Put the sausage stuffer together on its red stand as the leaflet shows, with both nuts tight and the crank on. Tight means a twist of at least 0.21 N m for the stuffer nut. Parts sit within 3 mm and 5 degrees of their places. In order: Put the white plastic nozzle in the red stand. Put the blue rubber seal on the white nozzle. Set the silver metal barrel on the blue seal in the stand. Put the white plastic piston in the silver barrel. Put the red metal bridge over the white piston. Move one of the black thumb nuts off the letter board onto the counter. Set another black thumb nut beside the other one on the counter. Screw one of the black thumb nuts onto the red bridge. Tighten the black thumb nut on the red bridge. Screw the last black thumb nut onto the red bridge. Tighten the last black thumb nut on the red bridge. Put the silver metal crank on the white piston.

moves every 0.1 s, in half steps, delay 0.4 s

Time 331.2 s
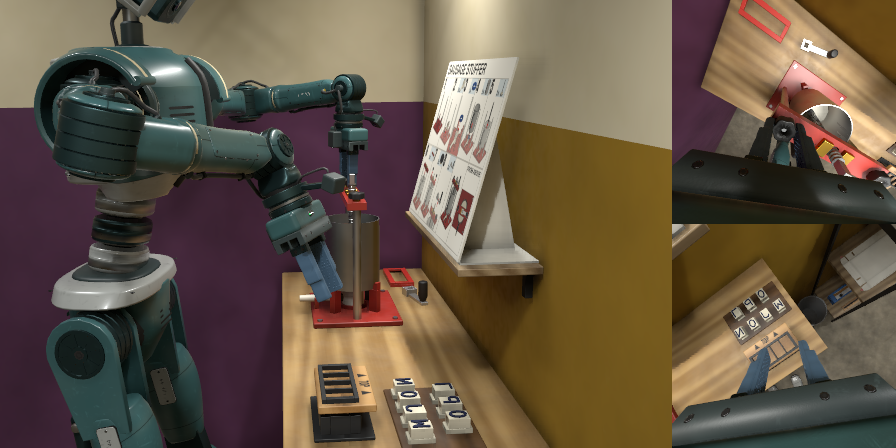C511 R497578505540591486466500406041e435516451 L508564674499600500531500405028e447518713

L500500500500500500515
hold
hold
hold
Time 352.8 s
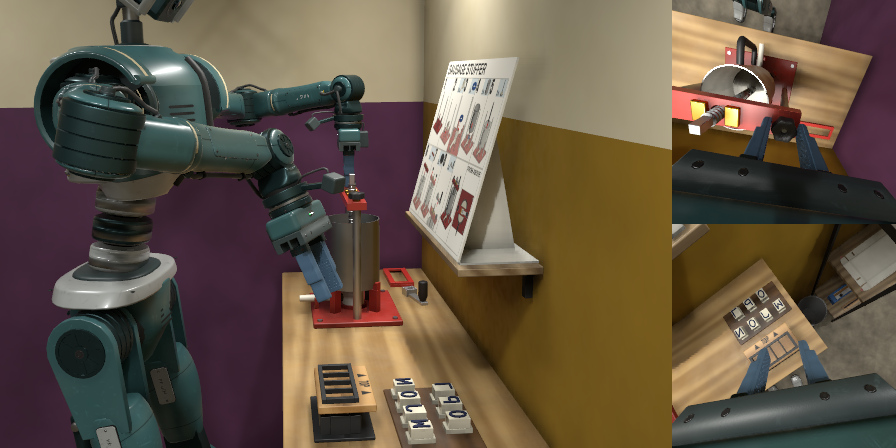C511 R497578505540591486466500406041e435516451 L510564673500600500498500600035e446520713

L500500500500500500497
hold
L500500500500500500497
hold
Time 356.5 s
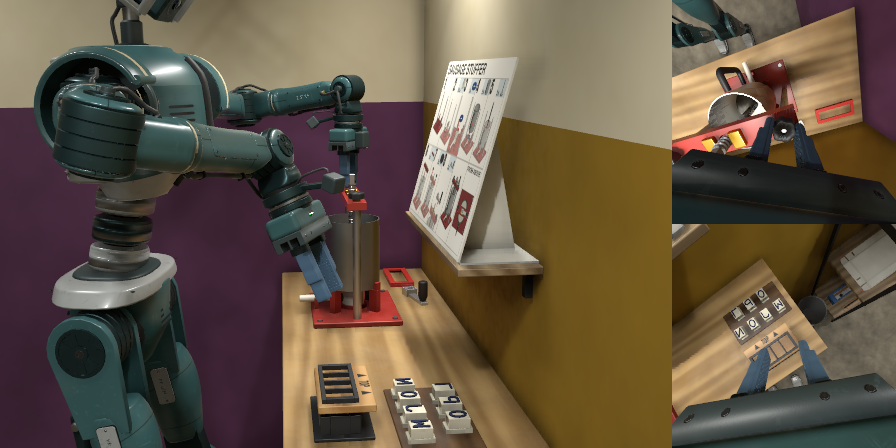C511 R497578505540591486466500406041e435516451 L510564673500600500552500585028e446520713

L500500500500530500500
L500500500500530500500
L500500500500530500500
L500500500500524500500
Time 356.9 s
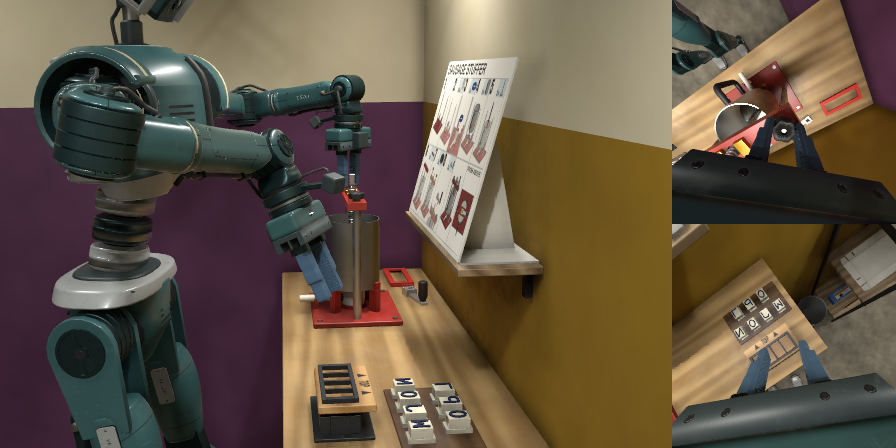C511 R497578505540591486466500406041e435516451 L509564673500600500568500573028e446521713

hold
hold
hold
L500500500500516500500
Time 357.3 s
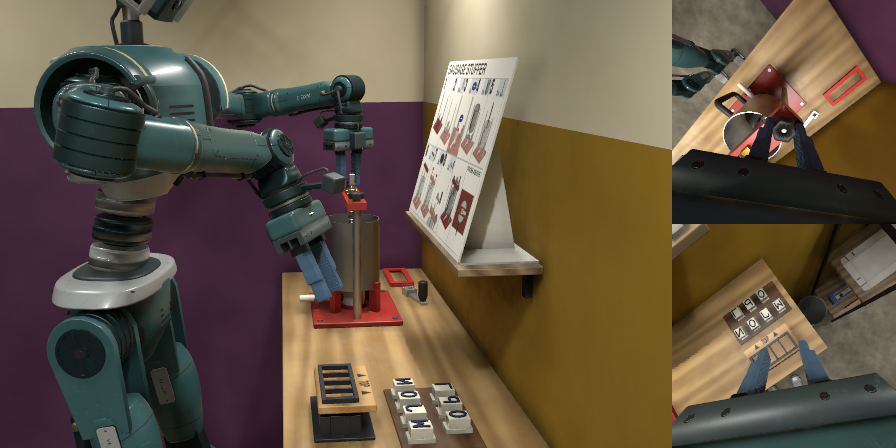C511 R497578505540591486466500406041e435516451 L509564673500600500583500556028e446521713

L500500500500546500500
L500500500500566500500
L500500500501574498500
L500500500499574497500
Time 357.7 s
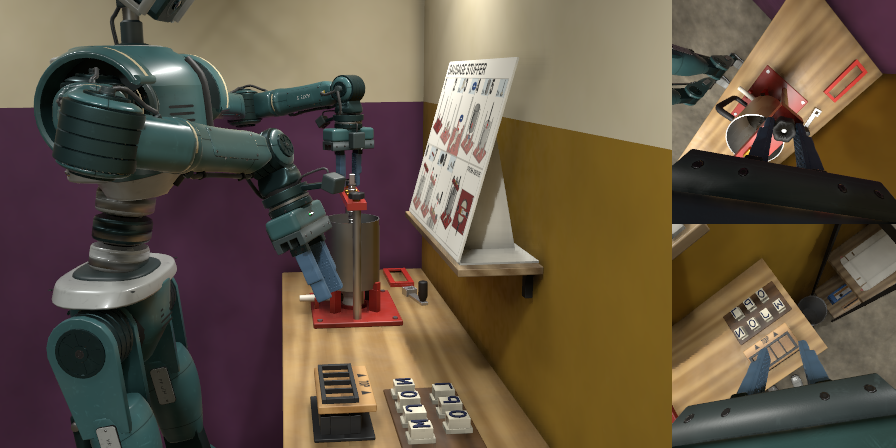C511 R497578505540591486466500406041e435516451 L509564673500600500586500552028e446521713

L500500500498574499500
L500500500500572500500
L500500500500572500500
L500500500500574500500
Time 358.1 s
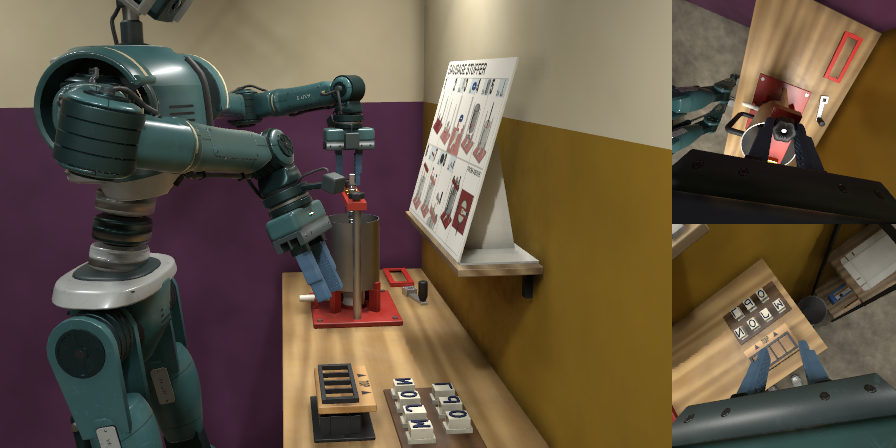C511 R497578505540591486466500406041e435516451 L509564673500600500599500510028e446521713

L500500500500574500500
L500500500501574498500
L500500500501574498500
L500500500500574500500
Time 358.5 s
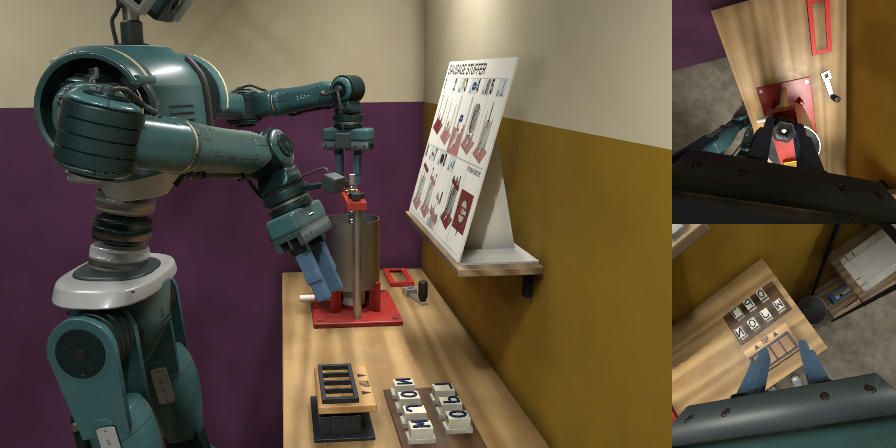C511 R497578505540591486466500406041e435516451 L509564673500600500590499457028e446521713

L500500500500574500500
L500500500500574500500
L500500500500556500500
L500500500500526500500
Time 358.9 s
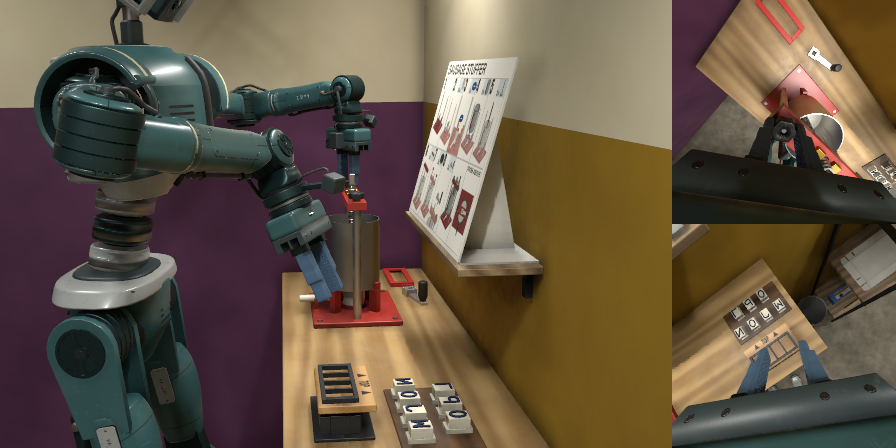C511 R497578505540591486466500406041e435516451 L509564673501600500553499415028e446520713

hold
hold
L500500500500500500516
hold
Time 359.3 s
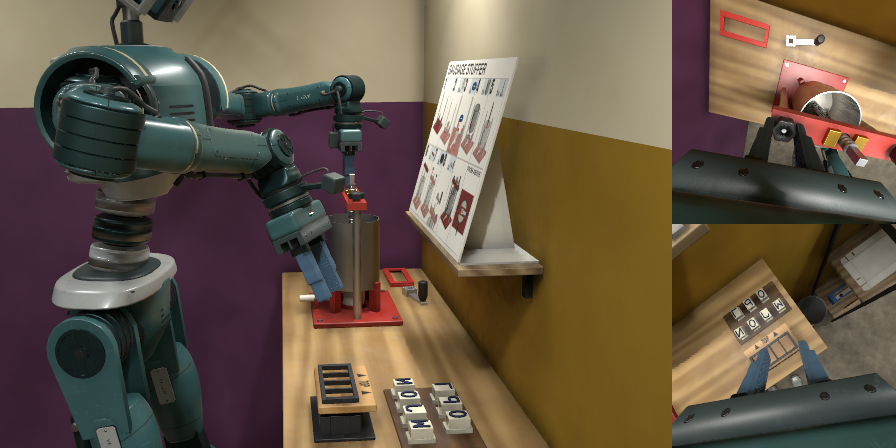C511 R497578505540591486466500406041e435516451 L509564674500600499503499400028e446521713

hold
hold
hold
hold
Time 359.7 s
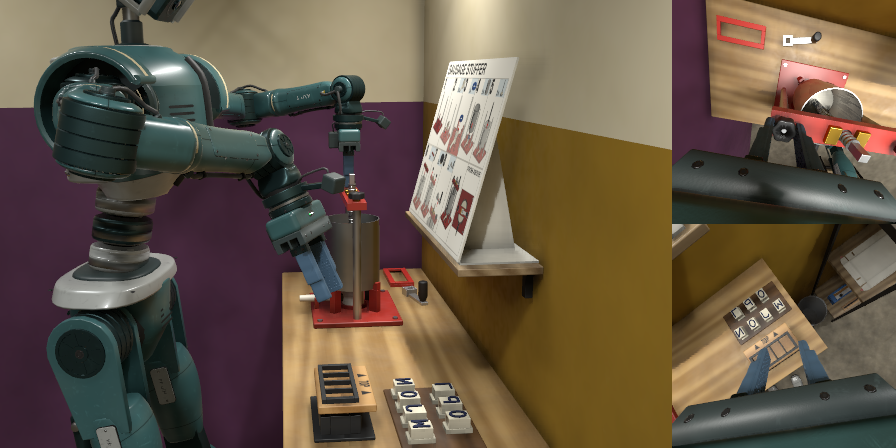C511 R497578505540591486466500406041e435516451 L509564674500600499502499400031e446521713

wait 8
L500500500500486500500
L500500500500462500500
L500500500500444500500
L500500500500438500500
L500500500500440500500
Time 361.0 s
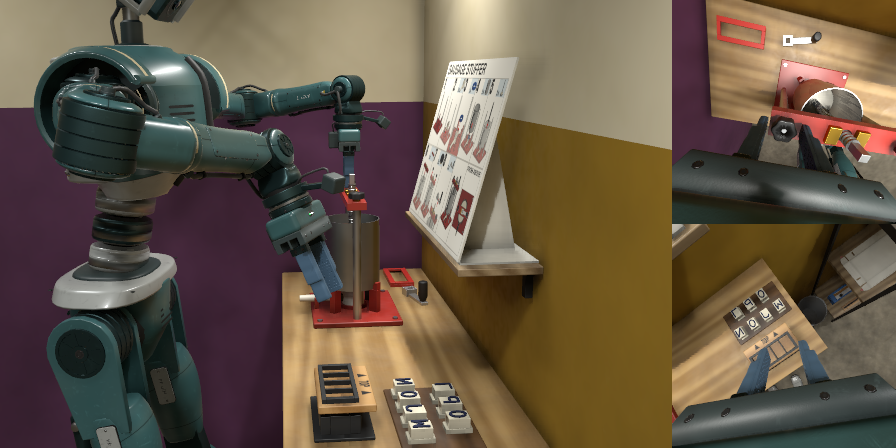C511 R497578505540591486466500406041e435516451 L509564674500600499502499400044e446521713

L500500500500440500500
L500500500500440500500
L500500500499440502500
L502500501499438502500
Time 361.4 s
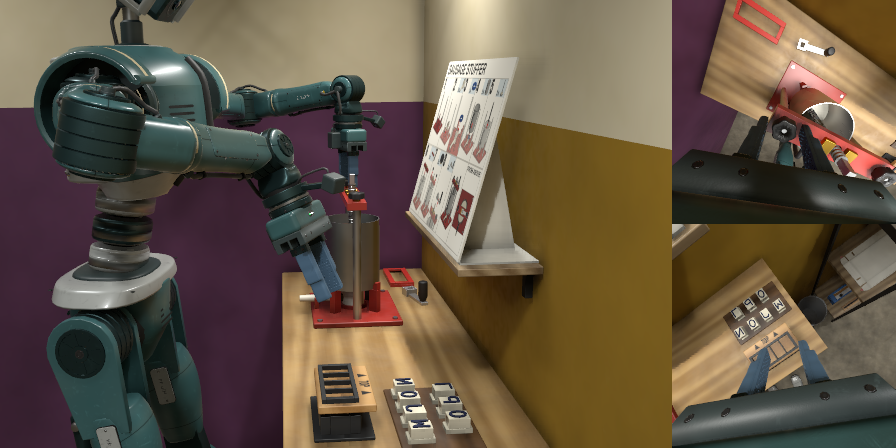C511 R497578505540591486466500406041e435516451 L509564674501600499543499410044e446521713

L503500499500438500500
L500500500500440500500
L498500499500440500500
L500500500500438500500
